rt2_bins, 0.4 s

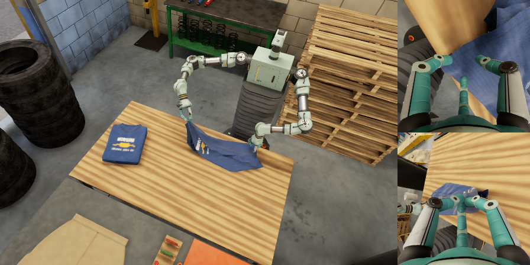R 572 -397 279, 55 56 -61, -22 -61 -76, 0, tips 0 -8 144, 2 8 143, -6 -2 142. L 425 96 43, 0 0 -100, 98 20 0, 51, tips 0 34 147, 28 -16 146, -29 -16 147. Base. Camera 1591 62 1604, -57 -21 -80, -40 91 4

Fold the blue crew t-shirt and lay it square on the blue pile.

0 128 128 128 128 128 128 190 128 128 128 128 128 128 128 128 128 128 128 125 128 128 129 163 128 128 128 128 128 128 128 128 128 128 128 128
